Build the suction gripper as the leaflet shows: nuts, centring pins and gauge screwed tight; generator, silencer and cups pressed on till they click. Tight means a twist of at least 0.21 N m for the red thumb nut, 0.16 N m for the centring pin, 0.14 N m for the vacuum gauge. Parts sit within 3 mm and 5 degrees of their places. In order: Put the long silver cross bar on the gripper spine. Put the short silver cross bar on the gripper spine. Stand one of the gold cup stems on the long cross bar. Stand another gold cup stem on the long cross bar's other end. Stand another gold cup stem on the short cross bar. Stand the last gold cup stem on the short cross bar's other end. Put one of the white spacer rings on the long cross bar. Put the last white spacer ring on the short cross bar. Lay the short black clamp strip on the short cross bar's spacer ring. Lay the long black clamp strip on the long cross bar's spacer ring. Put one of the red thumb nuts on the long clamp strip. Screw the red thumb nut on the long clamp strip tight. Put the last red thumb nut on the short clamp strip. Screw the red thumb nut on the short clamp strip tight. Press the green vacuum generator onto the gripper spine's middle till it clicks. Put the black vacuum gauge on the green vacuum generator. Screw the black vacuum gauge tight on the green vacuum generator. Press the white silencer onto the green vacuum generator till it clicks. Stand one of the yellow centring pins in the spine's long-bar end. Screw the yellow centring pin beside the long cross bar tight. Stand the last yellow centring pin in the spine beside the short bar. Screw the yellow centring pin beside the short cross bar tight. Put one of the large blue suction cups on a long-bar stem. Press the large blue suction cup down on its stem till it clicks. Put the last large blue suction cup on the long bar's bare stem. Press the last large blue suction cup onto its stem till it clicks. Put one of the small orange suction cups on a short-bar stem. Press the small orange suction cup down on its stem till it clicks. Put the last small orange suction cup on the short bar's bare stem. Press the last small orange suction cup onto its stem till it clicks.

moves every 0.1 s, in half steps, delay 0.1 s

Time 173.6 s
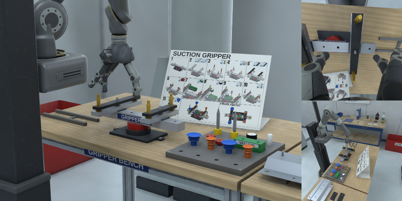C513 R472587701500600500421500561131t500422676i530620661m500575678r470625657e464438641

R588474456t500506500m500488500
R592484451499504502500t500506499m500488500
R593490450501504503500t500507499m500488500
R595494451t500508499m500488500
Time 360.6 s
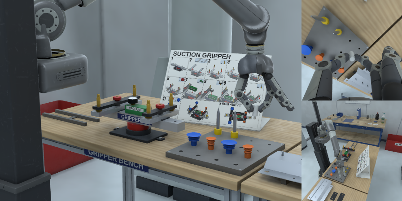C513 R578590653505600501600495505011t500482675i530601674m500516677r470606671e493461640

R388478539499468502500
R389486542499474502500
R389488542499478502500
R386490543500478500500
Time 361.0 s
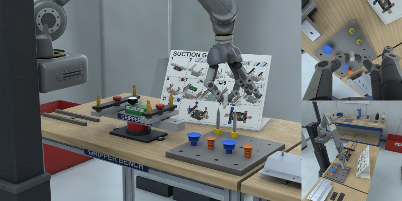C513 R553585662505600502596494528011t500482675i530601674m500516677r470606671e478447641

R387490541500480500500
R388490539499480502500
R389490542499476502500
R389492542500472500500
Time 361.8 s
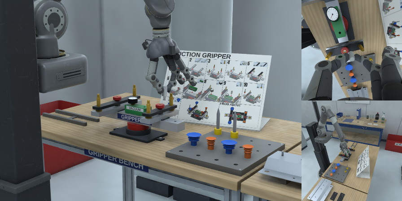C513 R504582680506600505578492562011t500482675i530601674m500516677r470606671e453433642

R440522522499492502500
R465524512501494503500
R486520506
R497512501500498500500
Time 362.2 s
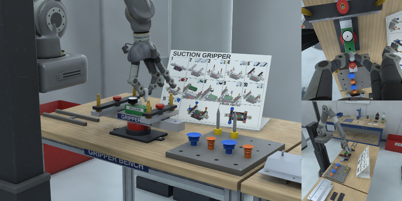C513 R492587684506600505574492567011t500482675i530601674m500516677r470606671e451434645

hold
hold
hold
hold
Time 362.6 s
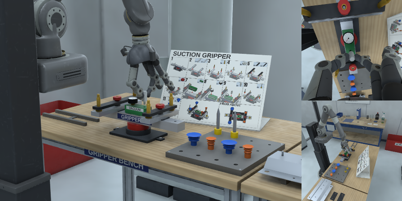C513 R492588684506600505574492567011t500482675i530601674m500516677r470606671e452434646

hold
R496504498502500496500
R496506498503500495500
R496508498500502496500
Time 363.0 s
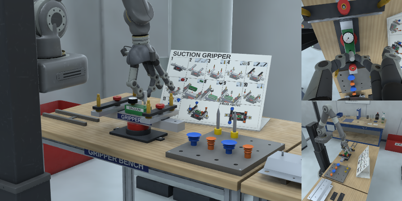C513 R491589684508600506573490567011t500482675i530601674m500516677r470606671e451434646

R498508499
R500510500
R503508499
R500504500
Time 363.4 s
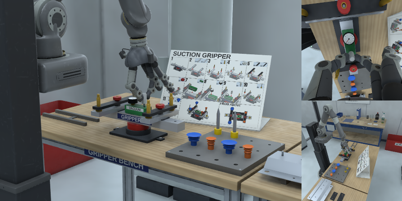C513 R491591684509599505574490567011t500482675i530601674m500516677r470606671e451435648

hold
hold
hold
R501510498
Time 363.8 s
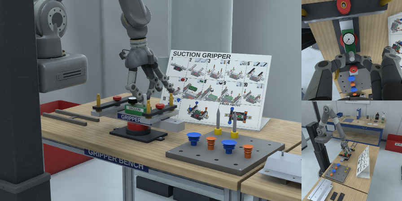C513 R491591684509599505574490567011t500482675i530601674m500516677r470606671e451435648

R501520498
R500520500
R500516500
R500516500
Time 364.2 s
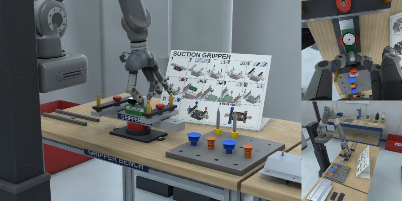C513 R491594684509599505574490567010t500483674i530601674m500516677r470606671e453437650

R500514500500500500500
hold
hold
R499504502
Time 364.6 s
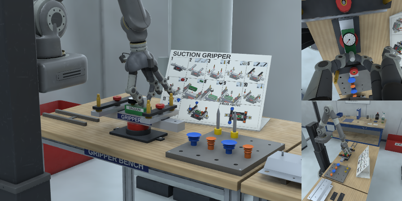C513 R491594684509599506574489567010t500483674i530601674m500516677r470606671e453437650

R499496502
R500496500
hold
hold
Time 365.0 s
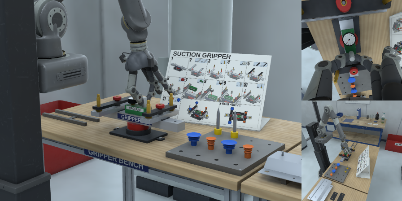C513 R491593684509599506574490567011t500482674i530601674m500516677r470606672e453437649

Rt500515494i500503498m500476489r500501499
Rt500501500i500501500m500499500r500501500
Rt500499500m500501500r500501500
Rt500498500m500502500
Rt500497499m500503499
Rt500494500i500507496m500506500r500505497
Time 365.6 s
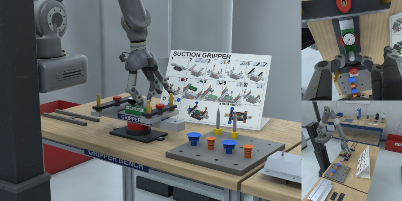C513 R491593684509599506574489567016t500480675i530602674m500519678r470606671e452436649

Rt500492500i500513491m500506500r500508495
Rt500494501i500511492r500513490
Ri500510493r500509493
Ri500512491r500505496
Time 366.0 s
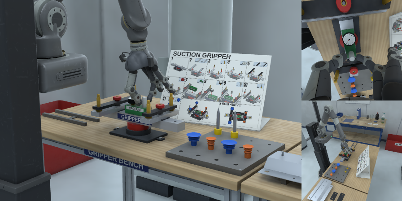C513 R491593684509599506574489567029t500473675i530612667m500525678r470614666e452436649

Ri500511491r500505496
Rr500505496
hold
Ri500504496r500505496
